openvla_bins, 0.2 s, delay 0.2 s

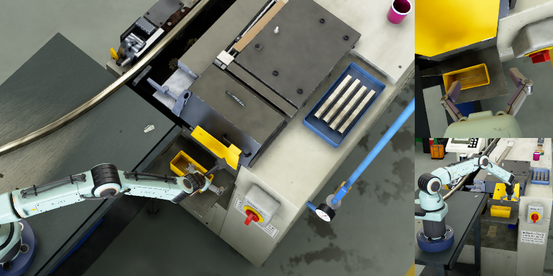R 0 114 1970, 23 -3 97, 77 62 -17, 92. Camera 1992, 8 -38 -92

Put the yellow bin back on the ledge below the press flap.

114 123 104 120 123 131 254
